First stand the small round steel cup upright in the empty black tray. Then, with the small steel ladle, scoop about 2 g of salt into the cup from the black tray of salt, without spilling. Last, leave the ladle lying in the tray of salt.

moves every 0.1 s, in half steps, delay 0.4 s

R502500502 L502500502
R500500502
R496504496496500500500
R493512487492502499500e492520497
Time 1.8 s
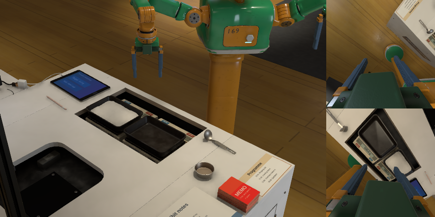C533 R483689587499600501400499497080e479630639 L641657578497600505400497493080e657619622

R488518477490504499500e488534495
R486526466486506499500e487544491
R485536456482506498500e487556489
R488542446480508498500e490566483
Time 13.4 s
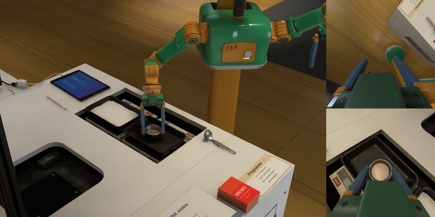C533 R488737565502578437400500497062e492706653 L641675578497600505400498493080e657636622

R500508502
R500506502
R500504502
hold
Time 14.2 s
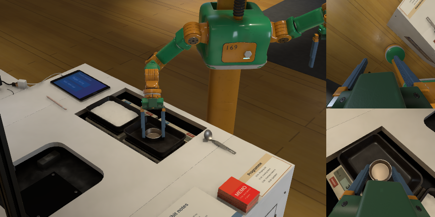C533 R488741564502577437400500497062e493707654 L641675578497600505400497493080e657636622

hold
hold
hold
R500490504
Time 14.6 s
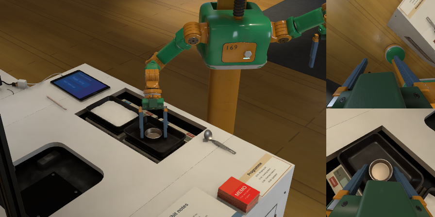C533 R488741565502577437400500497080e493707654 L641675578497600505400497493080e657636621

R500480504
R500470504
R500458504
R500452504
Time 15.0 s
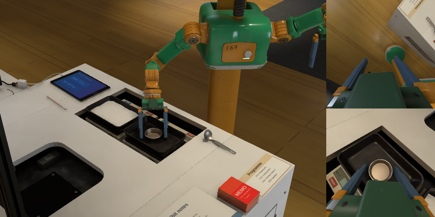C533 R488741564502578437400500497080e493707654 L641675578497600505400498493080e657636621

R500454504500498500500
R510460499504494502500
R525466495508492503500
R543470489512488505500
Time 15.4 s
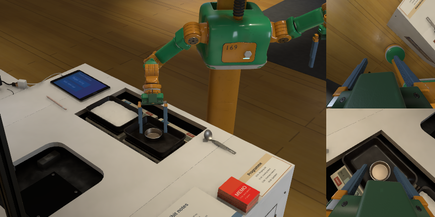C533 R488735565502578437400500497080e491705653 L641675578497600505400498493080e657636621

R556472486515482508495
R556476486515482506500
R552482485514484503496
R546488485513484505500e493458437
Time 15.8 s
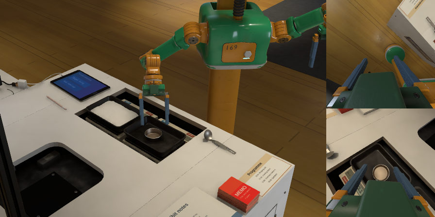C533 R490726565503580440400499494080e486701649 L641675578497600505400498493080e657636621

R548490485515484506495e516494425
R558492484517480506500e537518414
R564494483519478506495e548514411
R566494485519478506500e547498419
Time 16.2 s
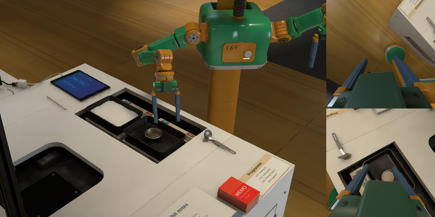C533 R502721561504587450402495482071e479688635 L641675578497600505400498493080e657636622

R566496487519478508495e546484427
R566498487519478508500e549476433
R566500483519478508495e555470438
R568504483519476508500e561466442
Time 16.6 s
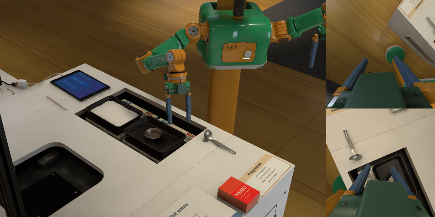C533 R514719556505593464406493468061e486689616 L641675578497600505400498493080e657636622

R568506485519476508495e566464449
R564508487519478508500e569462457
R558510486517480506495e570464465
R550514487514484503500e567470473
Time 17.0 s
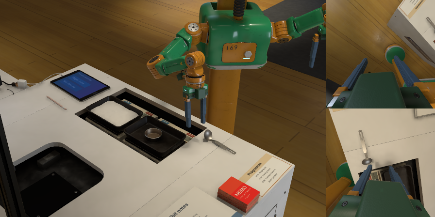C533 R529719552502598481413492451051e498684600 L641675578497600505400498493080e657636622

R541518490512486503495e560484486
R529524493508490501500e549498491
R521532494504494500500e537506496
R515540494500496500500
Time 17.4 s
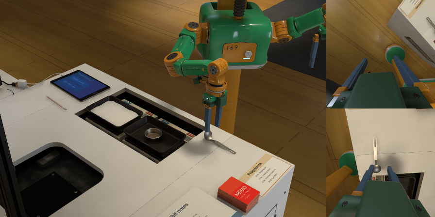C533 R544721549496600497423495436041e514675590 L641675578497600505400498493080e657636622

R509540495
R502530498500498498500
R500518500
R500510502
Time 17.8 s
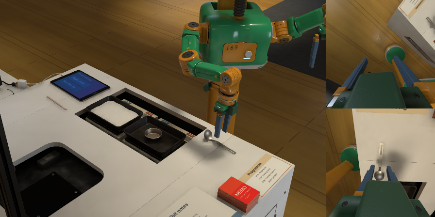C533 R551727546493600505429498430036e526673588 L641675578497600505400498493080e657636622

hold
hold
hold
hold
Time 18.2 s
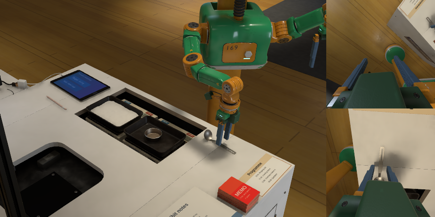C533 R552734545493600506430499429036e528676588 L641675578497600505400497493080e657636622

hold
R498500504
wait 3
R498502504
R498506504
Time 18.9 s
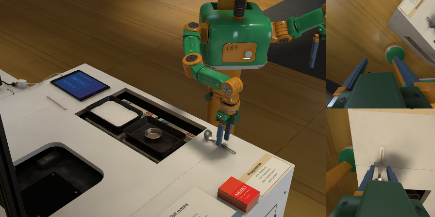C533 R552734545493600505430499429036e528676588 L641675578497600505400497493080e657636622

R498510502
R500514502
R500516504
R500514504
R500512502
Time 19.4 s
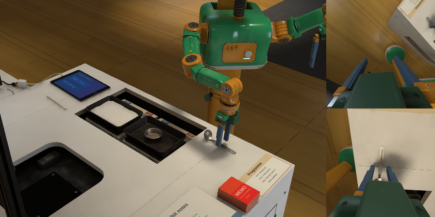C533 R552735545493600505430499429036e528677588 L641675578497600505400497493080e657636622

hold
R498502504
R498502504500500500494
hold
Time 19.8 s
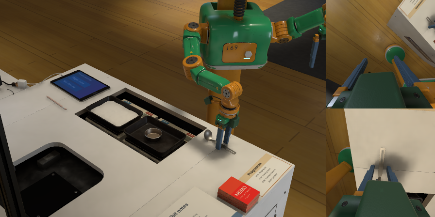C533 R553738545493600505430499429036e528678589 L641675578497600505400497493080e657636622

R498502504500500500494
R498502504500502500494
R498502504500502500494
R498502502500500500494
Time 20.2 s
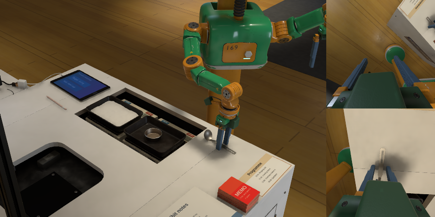C533 R553739545493600505430499429031e528679589 L641675578497600505400497493080e657636622

R496502502500500500494
R496502502500500500494
R496502502500500500494
R498502502
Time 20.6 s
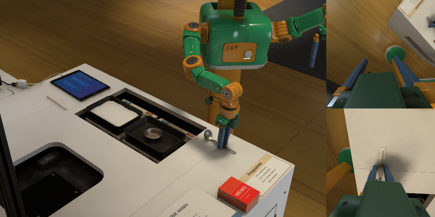C533 R553739546493600505429499429019e528679589 L641675578497600505400497493080e657636622

hold
R498502502500500500495
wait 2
R498494502
R498484504
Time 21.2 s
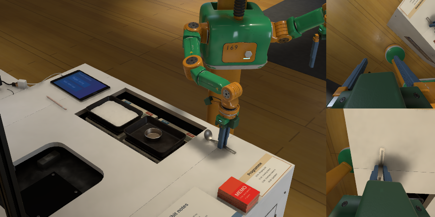C533 R552739546493600505429499429013e528679589 L641675578497600505400497493080e657636622

R497470506498502500500
R497462510498502498500
R491462513498504496500
R486466515496508496500
R482472516496510496500
R478478518496512496500
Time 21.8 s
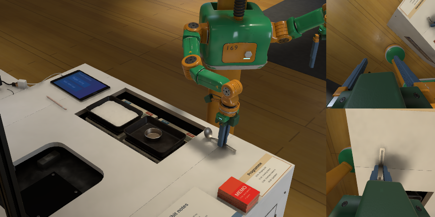C533 R552735546493600504429498430013e527677588 L641675578497600505400497493080e657636622

R472482519495514493500
R463484522493516491500
R457486524493520491500
R453488523491522491500
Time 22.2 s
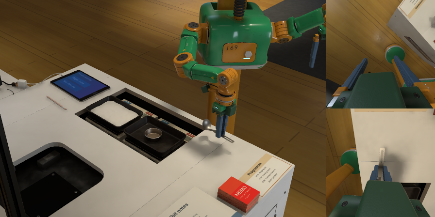C533 R550727548496600501425498433013e519676589 L641675578497600505400497493080e657636622

R449490523489522489500
R445490524489524487500
R439488526489526487500
R433488525489526489500e439486564
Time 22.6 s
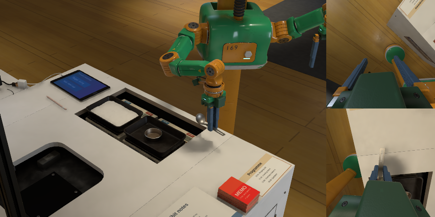C533 R542724553503600495417499444013e506677594 L641675578497600505400497493080e657636622

R433488523489526489500
R435490523489528487500
R439490524487528487500
R441490522487528487500
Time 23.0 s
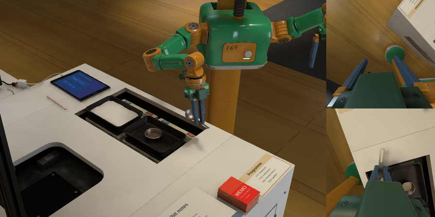C533 R529721558510598483409503460013e490678606 L641675578497600505400497493080e657636622

R443490522487526489500
R445490522487526489500
R449492525489526489500
R451494525489524489500
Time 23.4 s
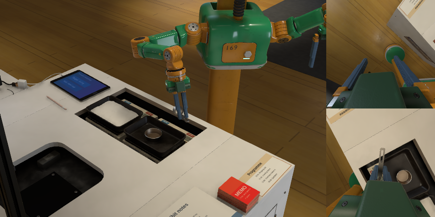C533 R514718563516594471403510479013e478673624 L641675578497600505400497493080e657636622

R451498523489522489500
R451500521489522489500
R451502523489524489500
R451502523489524491500
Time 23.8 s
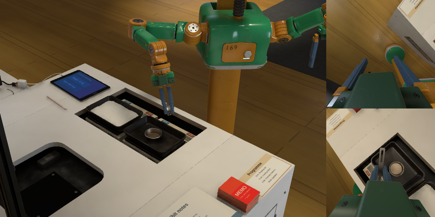C533 R502717569517589458402518498013e475662643 L640675578497600505400497493080e657636622

R449500523489524491500
R449500521489524491500
R453502521489524489500
R455504521489524489500
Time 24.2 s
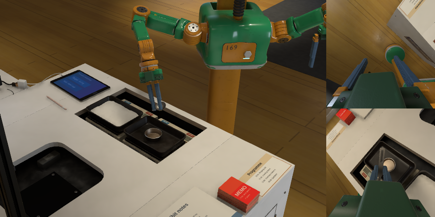C533 R490717574518583447405528513013e479656657 L640675578497600505400497493080e657636621

R457504522489522491500
R457502522489522491500
R453502523489522489500
R451504525491522489500
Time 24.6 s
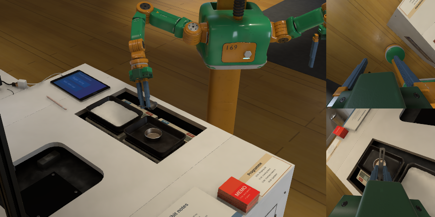C533 R479717579514576437411538527013e482656666 L640675578497600505400497493080e657636621

R451504525491522491500
R451506525491522491500
R451508525491520491500
R453510523491520493500
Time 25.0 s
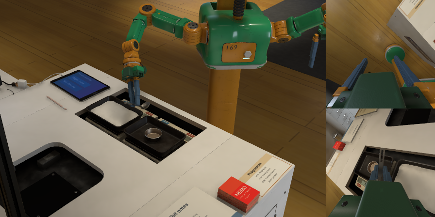C533 R469718584509569428421548537013e485661673 L641675578497600505400497493080e657636621

R453516523491518493500
R455522521493516493500
R462524520495516493500
R470522517496512496500
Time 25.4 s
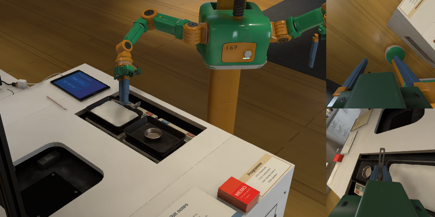C533 R458720590502563422432558545013e488668677 L640675578497600505400497493080e657636621

R479516512496508498500
R487510507498506498500
R496504504
hold
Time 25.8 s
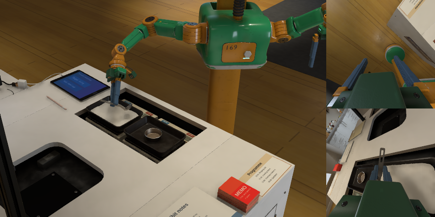C533 R449725594496558418441565549013e489676678 L640675578497600505400497493080e657636621

hold
hold
hold
R502498500
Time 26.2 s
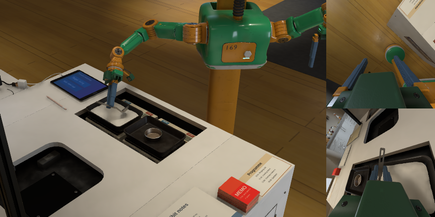C533 R445728596493556418445566550013e489679678 L640675578497600505400498493080e657636621

R504498500
hold
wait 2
R500500500
R500502498
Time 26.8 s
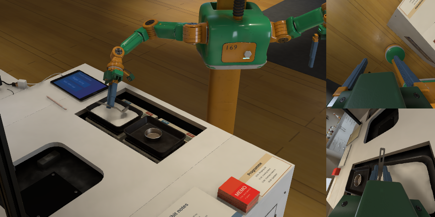C533 R446728596493557418444566550013e489679678 L640675578497600505400498493080e657636621

R500506500
R500508502
R498510504
R496512504
R495514506502500502500
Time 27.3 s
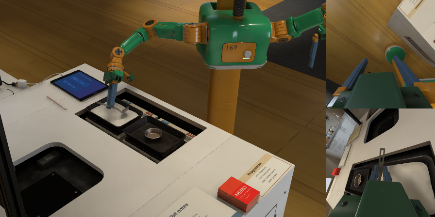C533 R446729596493556418444566550013e489679678 L640675578497600505400498493080e657636621

R493512507
R489510509502500504500
R489506507503500506500
R491502505505502509500
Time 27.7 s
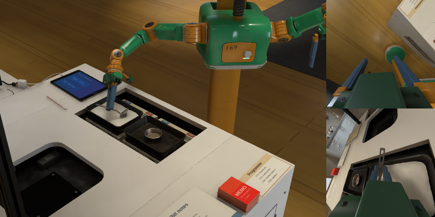C533 R445731596493556418444566550013e489681677 L640675578497600505400498493080e657636621

R491500505505502511500
R493500507505500513500
R493498505507500513500
R495498506507500513500
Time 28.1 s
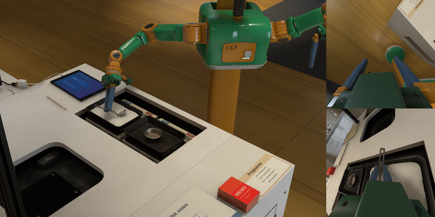C533 R442733597491558419442563551013e489682676 L640675578497600505400498493080e657636621

R498496504507500513500
R500496504507500513500
R500496502507500513500
R500496502505500513500
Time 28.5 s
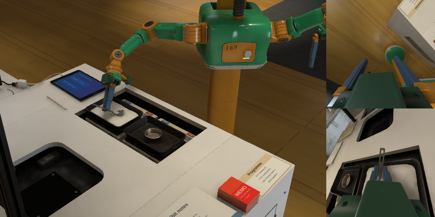C533 R440733598485561422437555555013e489680677 L640675578497600505400498493080e657636621

R502496502505498513500
R500496502507498513500
R500496502507500513500
R500496502507500513500
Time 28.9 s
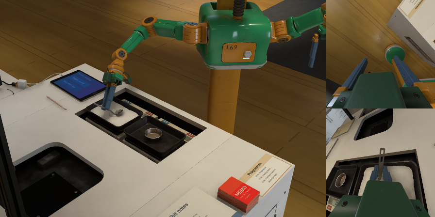C533 R440732599479563425432545557013e488676678 L640675578497600505400498493080e657636621

R500494502507500513500
R500492502506500515500
R502492502506500515500
R502492500505500513500
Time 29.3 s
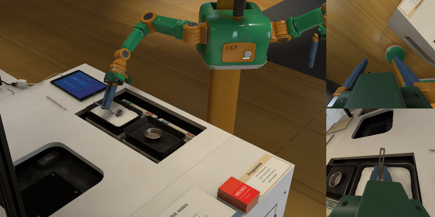C533 R439731599473564428427535559013e488671677 L640675578497600505400498493080e657636621

R502492500505500513500
R502492498507500513500
R502494498507500513500
R504492500505500511500
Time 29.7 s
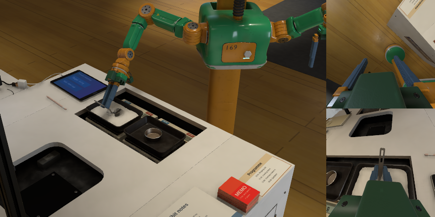C533 R439729599466564432424524561013e485660674 L640675578497600505400498493080e657636621

R504490500505500511500
R502488502505500511500
R502486500503500508500
R504482500503500508500
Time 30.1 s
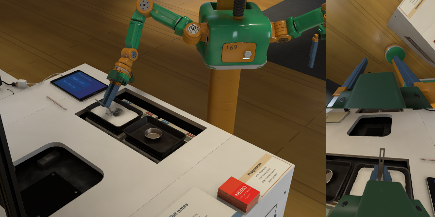C533 R439727599460564435422514562013e483649664 L640675578497600505400498493080e657636621

R504480502503500508500
R504484502503500506500
R504488500502498504500
R502490500
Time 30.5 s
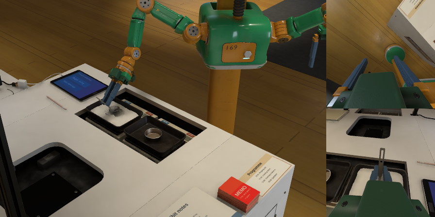C533 R440724598455563437422507562013e484644659 L640675578497600505400498493080e657636621

R502492500500500502500
hold
hold
hold
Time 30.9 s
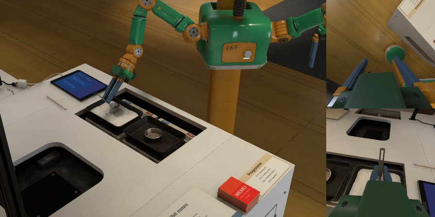C533 R440720598453563438421502562013e485640657 L640675578497600505400498493080e657636621

hold
hold
hold
hold
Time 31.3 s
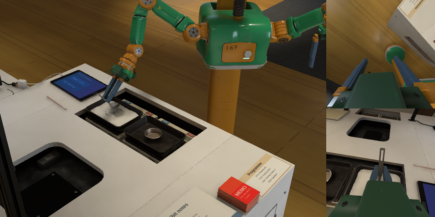C533 R440720598452562438421501562013e485640657 L640675578497600505400498493080e657636621

hold
hold
hold
hold
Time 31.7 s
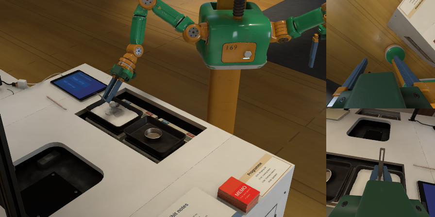C533 R440720598452562438421501562013e485640657 L640675578497600505400498493080e657636621

hold
hold
hold
hold
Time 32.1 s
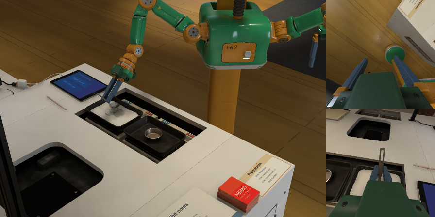C533 R440720598452562438421501562013e485640657 L640675578497600505400498493080e657636621

hold
hold
hold
hold
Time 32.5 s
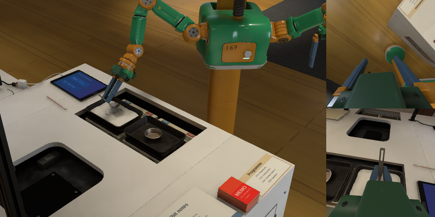C533 R440720598452562438421501562013e485640657 L640675578497600505400498493080e657636621

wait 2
R502500502498500498500
R500500502497500494500
R500500504497500492500
R500500504495500489500
R500500502493500489500
R498500502493500487500
R496500504492500485500
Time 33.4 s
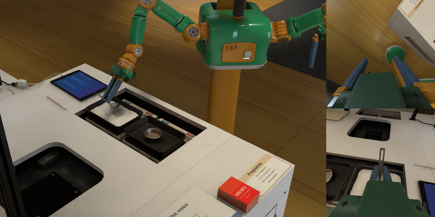C533 R440720598454563437421504562013e485640658 L640675578497600505400498493080e657636621

R495502506492502485500
R497502506494502485500
R497502506494500483500
R497502506492500483500
